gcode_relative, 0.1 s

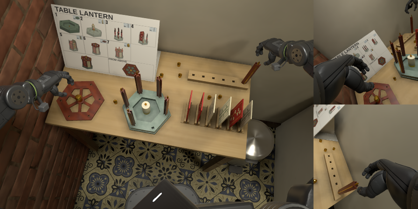R 592 -404 241, 0 0 -100, 96 27 0, 30, tips 12 18 104, 20 61 106, 5 61 105, -8 33 56, -18 33 50. L 532 298 260, 3 -27 -96, -88 45 -15, 30, tips 12 -18 105, 20 -60 105, 6 -61 105, -8 -34 55, -18 -33 50. Base. Camera 151 25 1063, 34 -3 -94, -9 -100 0

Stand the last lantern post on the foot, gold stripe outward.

T1 G91 G1 X0.0 Y0.9 Z-6.1 A0.0 B0.0 C0.0 S30.3
T2 G91 G1 X0.0 Y0.0 Z0.0 A0.0 B0.0 C0.0 S29.2
